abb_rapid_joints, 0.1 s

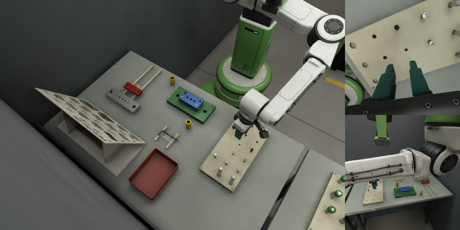R joints -93 83 111 100 -79 -71 91, 642 287 94, 0 -1 -100, 98 -18 0, 28. Torso joints 531. Base. Camera 1148 389 993, -39 -37 -85, -61 79 -6
MoveAbsJ [-93.5,83.1,111.1,100.0,-79.3,-70.6,90.8], vmax, fine, tool0;
g_MoveTo 28.5;
Set_torso [531.0];
Set_base [0.0,0.0,0.0];

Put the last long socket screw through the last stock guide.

MoveAbsJ [-93.5,82.8,110.2,92.4,-81.3,-70.4,90.6], vmax, fine, tool0;
Set_torso [529.9];
Set_base [-0.1,-0.1,0.0];
